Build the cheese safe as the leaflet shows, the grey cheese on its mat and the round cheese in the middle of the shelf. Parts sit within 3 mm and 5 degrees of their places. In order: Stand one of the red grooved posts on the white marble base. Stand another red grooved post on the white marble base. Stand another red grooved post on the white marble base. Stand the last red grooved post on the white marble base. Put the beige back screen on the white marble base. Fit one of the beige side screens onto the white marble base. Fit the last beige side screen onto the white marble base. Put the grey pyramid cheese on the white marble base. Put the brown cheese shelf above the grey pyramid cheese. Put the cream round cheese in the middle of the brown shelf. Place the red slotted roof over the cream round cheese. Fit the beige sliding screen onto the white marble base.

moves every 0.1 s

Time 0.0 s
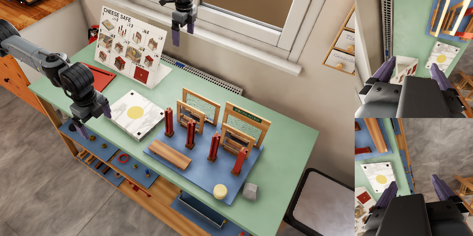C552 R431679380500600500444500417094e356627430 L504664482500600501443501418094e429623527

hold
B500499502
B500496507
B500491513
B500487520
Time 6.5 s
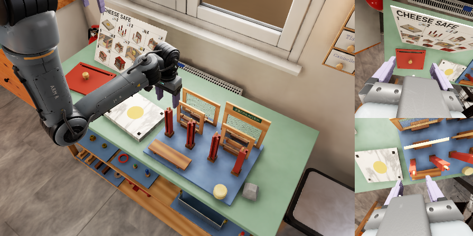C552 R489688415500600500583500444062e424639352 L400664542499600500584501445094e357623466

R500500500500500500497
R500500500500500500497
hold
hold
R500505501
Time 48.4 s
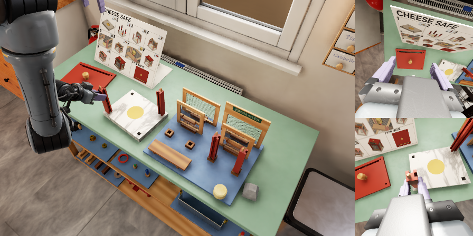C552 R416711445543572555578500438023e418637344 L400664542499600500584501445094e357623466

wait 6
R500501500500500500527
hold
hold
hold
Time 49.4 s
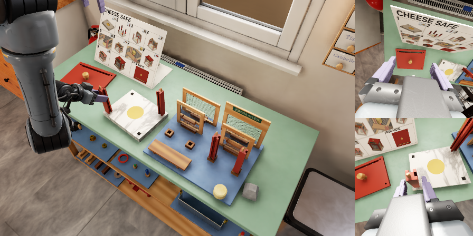C552 R416712445543571555578500438048e417637344 L400664542499600500584501445094e357623466

hold
hold
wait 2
Re495498498
Re484495494
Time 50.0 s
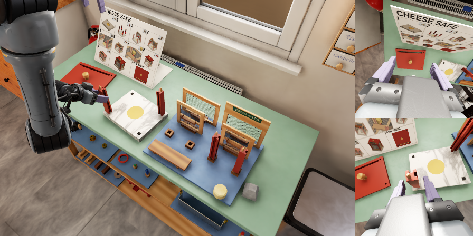C552 R416712445543572555578500438050e417637344 L400664542499600500584501445094e357623466

Re475493492
Re473492492
Re472491494
R500499499e473490495
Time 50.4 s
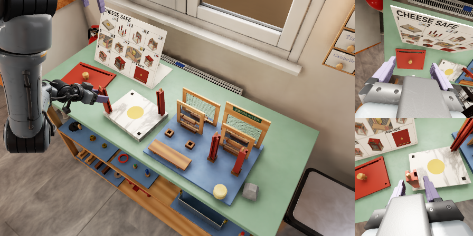C552 R416712445543572555578500438050e405633341 L400664542499600500584501445094e356623466

R497495496e480491493
R494490493
R492485489
R490481487
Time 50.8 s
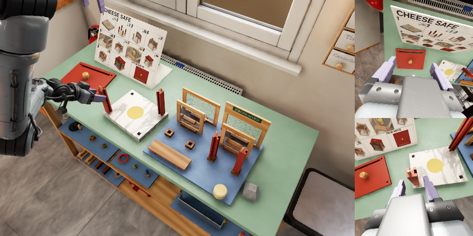C552 R414708443543572555578501438050e399630336 L400664542499600500584501445094e357623466

R496477483498500501500
R507475480496500503500
R521479478494499505500
R532485478492499506500
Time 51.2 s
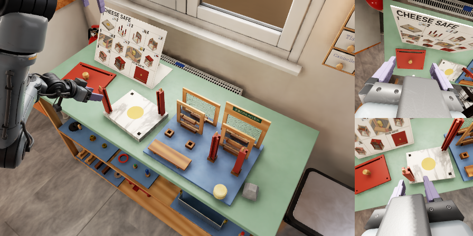C552 R416698434539577551579501438050e400626326 L400664542499600500584501445094e357623466

R538489479491499507500
R538491481491500507500
R538492481491500506500
R538491481491499506500
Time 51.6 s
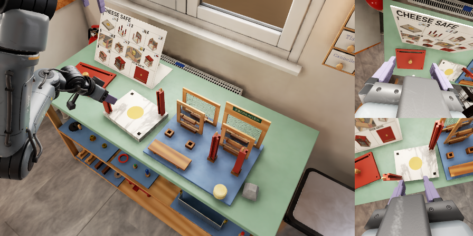C552 R433694425531586540579500439050e407626320 L400664542499600500584501445094e357623466

R539490481491499507500
R539489481491499507500
R540489482491499506500
R541490483492500506500
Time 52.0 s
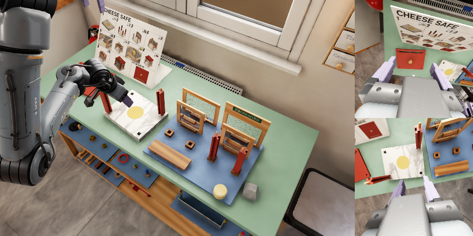C552 R450689417521594528580500441050e416627318 L400664542499600500584501445094e356623466

R542493483493500506500
R541496482493499505500
R541498483494499504500
R543499484496500503500
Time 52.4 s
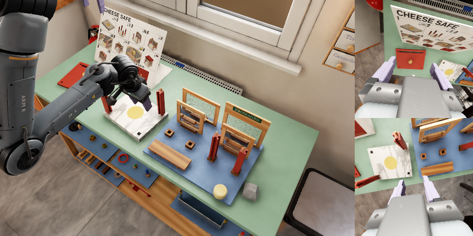C552 R468686409513597519581500442050e404629330 L400664542499600500584501445094e356623466

R542500484496500502500
R542500483496500502500
R544500483496500502500
R544501485496499502500e529513525
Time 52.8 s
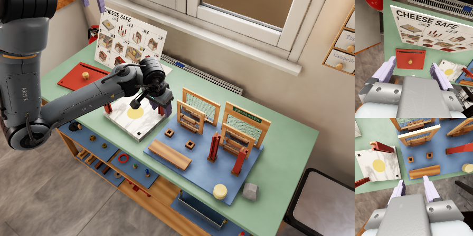C552 R486687402509599514581501442050e405634347 L400664542499600500584501445094e356623466

R545500485496499502500e535512519
R544500485496500502500e536509516
R543501485496500502500e537506514
R543501484496500502500e539505511
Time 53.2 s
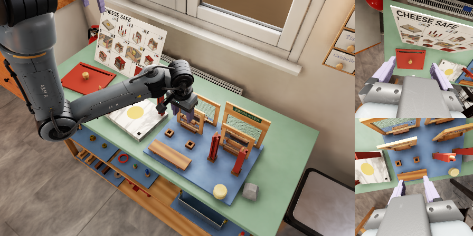C552 R506687396505600508582501443050e420638356 L400664542499600500584501445094e356623466

R543500484497500502500e540503509
R543500485497499502500e541501508
R543502485496499502500
R542505484496500502496
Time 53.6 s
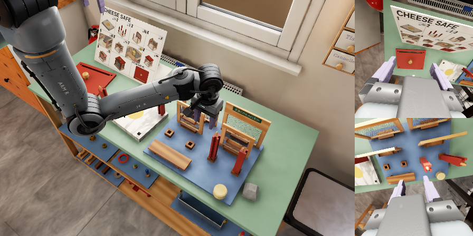C552 R525688389501600503582501443050e439639360 L400664542499600500584501445094e356623466

R531517487497500501500
R519532492498500500493
R508537497499500500500
R503532500500500500492
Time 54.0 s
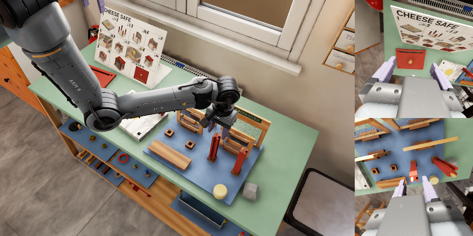C552 R535699385499600500582501443043e448637363 L400664542499600500584501445094e356623466

R500525500
R499519499
R499511499
R500504500
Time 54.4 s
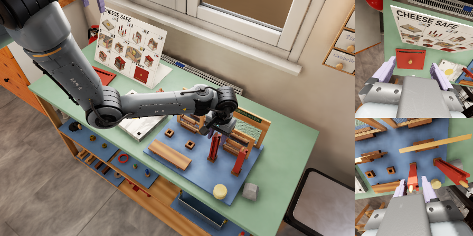C552 R535707385499600500582501443042e448637365 L400664542499600500584501445094e357623466

hold
hold
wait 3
R499498501500497500491
R498496501499495500500
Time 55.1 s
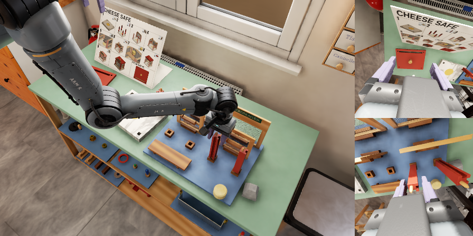C552 R535707385500600500583500445042e448637365 L400664542499600500584501445094e357623466

hold
R500499500500499500500
hold
hold
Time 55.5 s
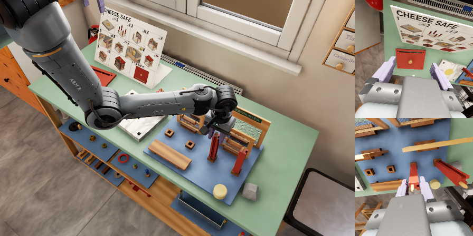C552 R534706385500600500585500447033e448637364 L400664542499600500584501445094e357623466

hold
hold
hold
R500500500500500500467
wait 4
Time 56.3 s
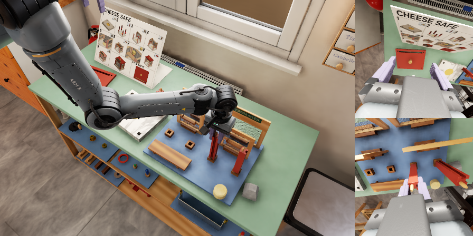C552 R534706385500600500585500447023e448637364 L400664542499600500584501445094e357623466

hold
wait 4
R500496500
R499492499
R499488500
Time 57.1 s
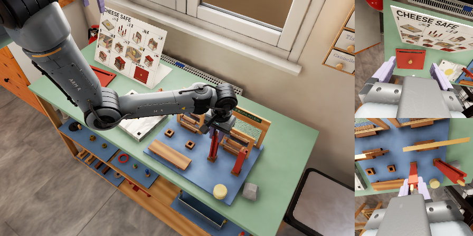C552 R534704385500600500585500447023e448637364 L400664542499600500584501445094e357623466

R500486501
R500487501
R500489501
R499490501
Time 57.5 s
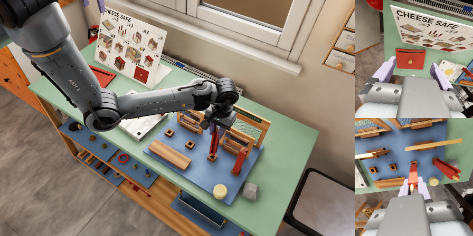C552 R534699386500600500585500447023e447637363 L400664542499600500584501445094e357623466

R498489502
R494487504
R488485507
R481487512
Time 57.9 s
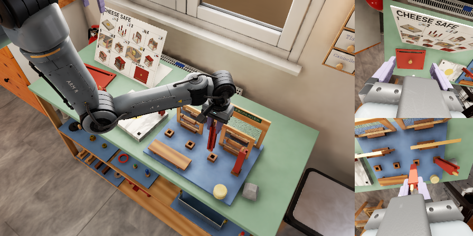C552 R530693388500600500585500447023e445638361 L400664542499600500584501445094e357623466

R476490517500501500500
R474494519
R473497519
R472500519500501500500
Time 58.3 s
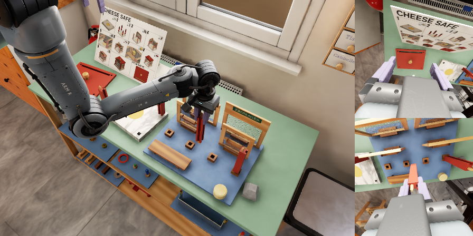C552 R520690395500600499585499447023e438639358 L400664542499600500584501445094e357623466

R470501519
R471501520
R473500522501501501500
R473500520
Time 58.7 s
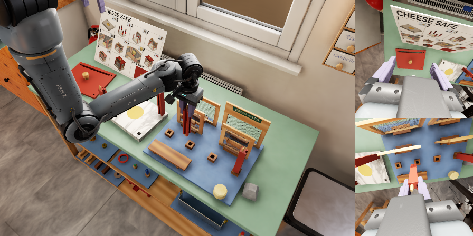C552 R506691405500600500584500445023e432639355 L400664542499600500584501445094e357623466

R473500518500501500500
R472500517500501500500
R472499519
R473499520500501500500
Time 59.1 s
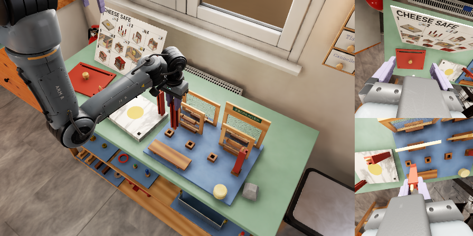C552 R493691413500600500583500444023e429639351 L400664542499600500584501445094e357623466

R475499519500501500500
R473499518
R471499519500501501500
R470499519
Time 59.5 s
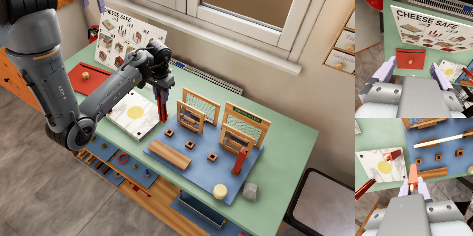C552 R481690421500600499582500443023e430638348 L400664542499600500584501445094e357623466

R471500520501501500500
R470501519
R472502518500501500500
R475502519
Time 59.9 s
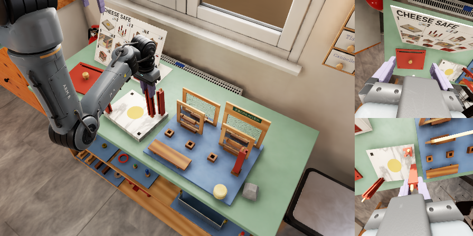C552 R470691429500600500581499442023e432638347 L400664542499600500584501445094e357623466

R476501521500501501500
R478501524
R480501527
R482500528501501500500
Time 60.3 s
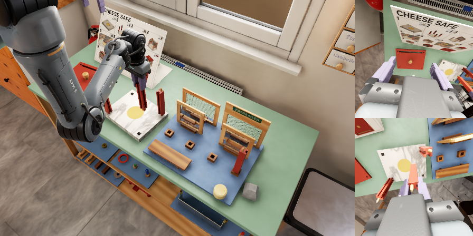C552 R460691439500600499581500441023e435639353 L400664542499600500584501445094e357623466

R483500528
R484502529500501500500
R485503530500501500500
R485503530
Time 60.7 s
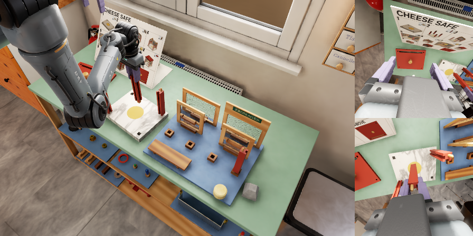C552 R453692452500600500580500439023e436639364 L400664542499600500584501445094e356623466

R484502530501501501500
R484502530
R484503530500501500500
R484505530500501500500
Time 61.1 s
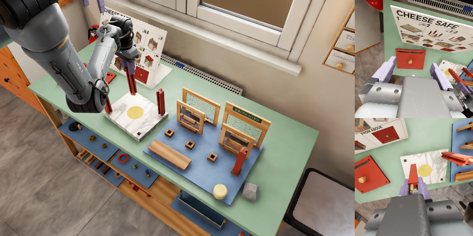C552 R446694465500600500579500438023e434637376 L400664542499600500584501445094e356623466

R485508528
R487512521
R491514513
R496513506501501500500
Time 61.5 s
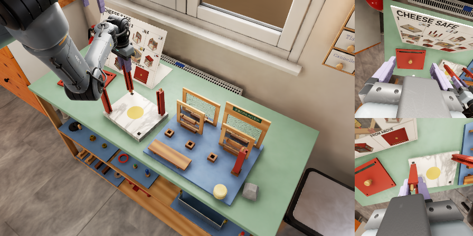C552 R440699474499600500578500438023e431635386 L400664542499600500584501445094e356623466

R498511503
R500507500
hold
hold
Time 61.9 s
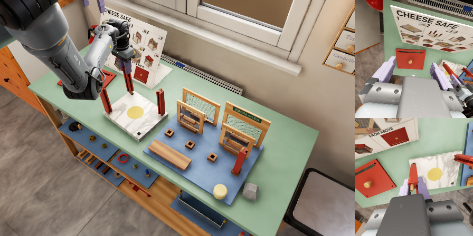C552 R440702475499600501578501437023e430634386 L400664542499600500584501445094e357623466

hold
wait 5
R500501501
R501502502499500500500
R502502502
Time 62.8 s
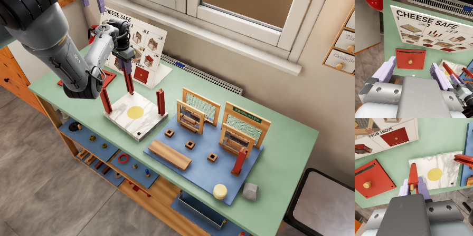C552 R440702475499600500578500437023e430634387 L400664542499600500584501445094e357623466

R503501502
hold
R500500501500499500500
hold
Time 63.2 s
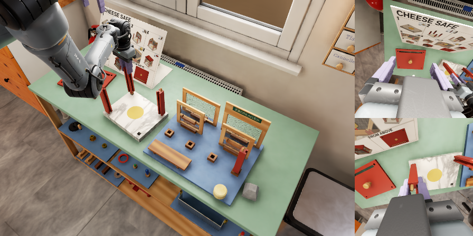C552 R441703476499600500578500438023e430634388 L400664542499600500584501445094e357623466

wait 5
R500501500
R500502500
R500502500
R500503500
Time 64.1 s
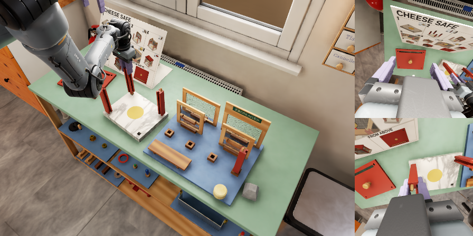C552 R441703476499600500578500438023e430634388 L400664542499600500584501445094e357623466

R500504501
R500504501
R500504500
R501505500
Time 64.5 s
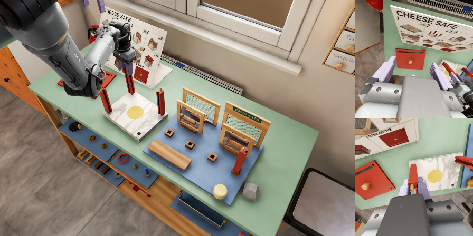C552 R441705476500600499578500438023e430634388 L400664542499600500584501445094e357623466

R501505500
R501504500
R500503500e503501497
R500502500
